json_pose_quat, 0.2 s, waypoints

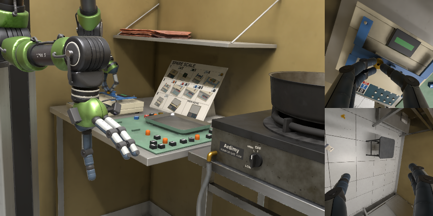R 335 -399 148, 48 -34 -81, 66 -47 58, 126, tips 0 -75 146, 12 74 147, -12 74 147. L 61 725 109, -1 1 -100, 93 -38 -1, 6, tips 0 11 143, 12 -13 146, -12 -12 146. Base. Camera 498 -1076 423, -8 97 -21, 99 9 5
{"right": {"position": [0.335, -0.399, 0.148], "rotation": [0.272, 0.845, 0.438, 0.143], "gripper": 0.126, "thumb": [0.000, -0.075, 0.146], "index": [0.012, 0.074, 0.147], "middle": [-0.012, 0.074, 0.147]}, "left": {"position": [0.061, 0.725, 0.109], "rotation": [0.008, -0.830, -0.558, 0.000], "gripper": 0.006, "thumb": [0.000, 0.011, 0.143], "index": [0.012, -0.013, 0.146], "middle": [-0.012, -0.012, 0.146]}, "base": [0.000, 0.000, 0.000]}

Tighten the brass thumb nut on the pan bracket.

{"right": {"position": [0.335, -0.397, 0.148], "rotation": [0.273, 0.845, 0.438, 0.142]}, "left": {"position": [0.065, 0.727, 0.115], "rotation": [0.004, -0.820, -0.572, -0.003], "gripper": 0.028, "thumb": [0.000, 0.024, 0.145], "index": [0.012, -0.023, 0.147], "middle": [-0.012, -0.022, 0.146]}}
